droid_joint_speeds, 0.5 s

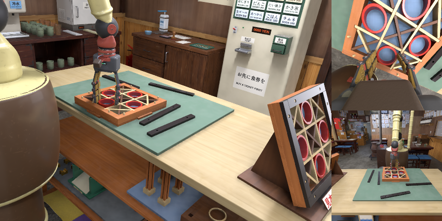R joints 11 0 53 109 1 19 -42, 402 -70 63, 0 1 -100, 50 -86 0, 68. Torso joints 280. Base. Camera -249 -889 507, 71 56 -42, 65 -76 8

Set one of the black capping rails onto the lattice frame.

[0.00, -0.02, -0.02, 0.02, 0.00, 0.03, 0.00, 0.41, 0.000, 0.000, 0.000, 0.000]
